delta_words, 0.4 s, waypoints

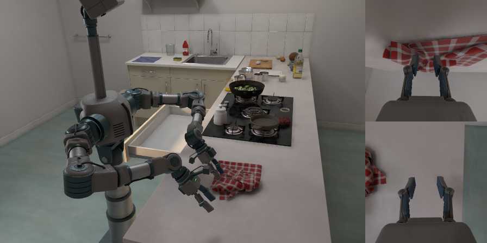R 74 757 905, 66 74 -14, -20 0 -98, 50. L 145 843 1218, 55 78 -30, 47 1 88, 35. Base. Camera 1792, -2 42 91, 100 4 0

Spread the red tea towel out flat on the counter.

R right 0 L left 10 up 36 near 25 tipaway 0 open 5 B500500500
